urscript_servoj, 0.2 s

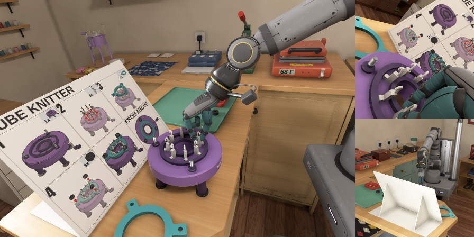R joints -26 0 -25 118 22 27 -30, 485 45 120, 1 3 -100, 97 25 2, 0, tips 15 29 105, 17 45 106, 5 38 53. Torso joints 539. Base. Camera 419 448 425, 23 -82 -52, -97 -20 -11
servoj([-0.4463, -0.0042, -0.4424, 2.0641, 0.3814, 0.4652, -0.5264])
rq_move(255)
set_thumb([0.015, 0.029, 0.105])
set_index([0.017, 0.045, 0.106])
set_middle([0.005, 0.038, 0.053])
set_torso([0.539])
set_base([0.000, 0.000, 0.0000])

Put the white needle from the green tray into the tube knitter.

servoj([-0.4440, 0.0041, -0.4436, 2.0715, 0.4053, 0.4534, -0.5514])
set_thumb([0.017, 0.043, 0.100])
set_index([0.016, 0.032, 0.100])
set_base([0.000, 0.000, 0.0001])
